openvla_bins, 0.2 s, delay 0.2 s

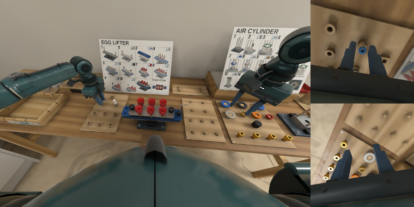R 311 14 377, 0 66 75, -64 -58 51, 43. L -299 -16 575, 0 66 75, 9 -75 66, 25. Base. Head 0 49. Camera 457, 0 -66 -75

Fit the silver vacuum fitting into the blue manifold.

128 128 128 128 128 128 100 129 128 128 128 128 128 16 128 128 128 128 128
